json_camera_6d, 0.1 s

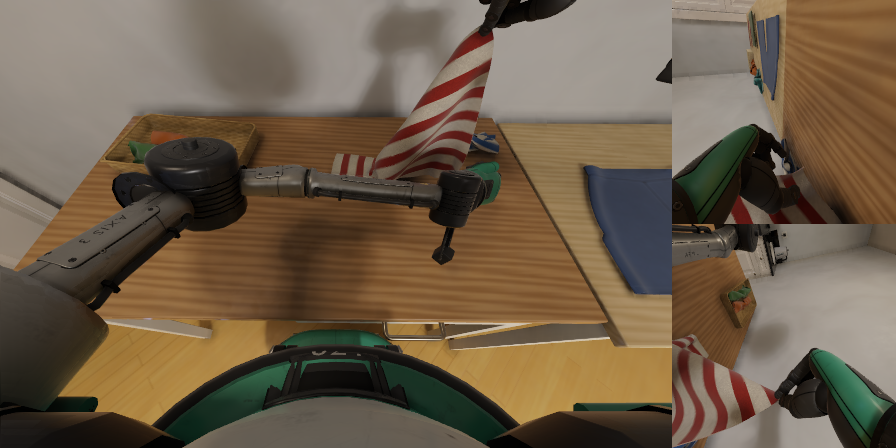R 199 -262 295, -3 -25 97, -95 -29 -11, 0, tips 8 43 124, 18 45 123, 6 44 64, -10 43 56, -22 42 51. L 263 -87 493, 0 -36 93, -100 -4 -1, 28, tips 15 -17 124, 15 -76 126, 7 -43 74, -10 -40 66, -22 -39 60. Base. Head 0 52. Camera 1283, 0 -52 -86
{"right": {"position": [0.199, -0.262, 0.295], "rotation": [-0.307, 0.923, 0.231, -0.951, -0.289, -0.109], "gripper": 0.000, "thumb": [0.008, 0.043, 0.124], "index": [0.018, 0.045, 0.123], "middle": [0.006, 0.044, 0.064], "ring": [-0.010, 0.043, 0.056], "little": [-0.022, 0.042, 0.051]}, "left": {"position": [0.263, -0.087, 0.493], "rotation": [-0.039, 0.932, 0.362, -0.999, -0.036, -0.014], "gripper": 0.028, "thumb": [0.015, -0.017, 0.124], "index": [0.015, -0.076, 0.126], "middle": [0.007, -0.043, 0.074], "ring": [-0.010, -0.040, 0.066], "little": [-0.022, -0.039, 0.060]}, "base": [0.000, 0.000, 0.000], "head": [-0.001, 0.906]}

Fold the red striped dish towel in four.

{"right": {"position": [0.199, -0.262, 0.295], "rotation": [-0.306, 0.923, 0.231, -0.951, -0.289, -0.108], "gripper": 0.000, "thumb": [0.015, 0.051, 0.122], "index": [0.018, 0.039, 0.122], "middle": [0.006, 0.044, 0.064], "ring": [-0.011, 0.043, 0.056], "little": [-0.021, 0.042, 0.052]}, "left": {"position": [0.263, -0.095, 0.507], "rotation": [-0.038, 0.931, 0.363, -0.999, -0.036, -0.012], "gripper": 0.027, "thumb": [0.015, -0.017, 0.124], "index": [0.015, -0.076, 0.126], "middle": [0.007, -0.043, 0.074], "ring": [-0.010, -0.040, 0.065], "little": [-0.022, -0.039, 0.059]}, "base": [0.000, 0.000, 0.000], "head": [0.000, 0.905]}
